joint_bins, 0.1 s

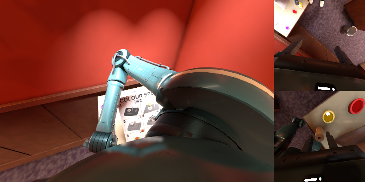R joints 87 17 -126 131 -118 64 80, 226 -63 59, -1 0 -100, 66 -75 -1, 44. L joints 128 34 -94 86 -59 109 -124, 434 165 490, 0 0 -100, 0 100 0, 110. Torso joints 503. Base. Head -50 44. Camera 82 -63 585, 46 -55 -70, -77 -64 0

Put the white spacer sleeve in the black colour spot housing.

128 129 128 128 128 127 127 9 128 128 128 128 128 128 128 255 128 128 128 128 128 128
